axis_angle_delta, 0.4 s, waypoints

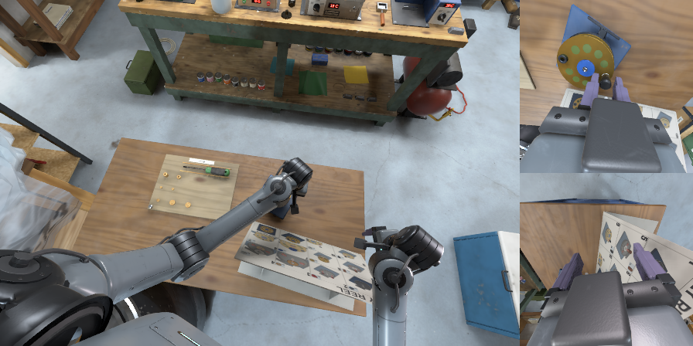R 401 -246 199, 0 0 -100, -86 -51 0, 94. L 475 50 105, 0 0 -100, 28 -96 0, 29. Base. Camera 210 27 912, 33 18 -93, 47 -88 0

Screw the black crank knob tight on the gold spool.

left position: 0.0 0.0 0.0; gripper: 0.0
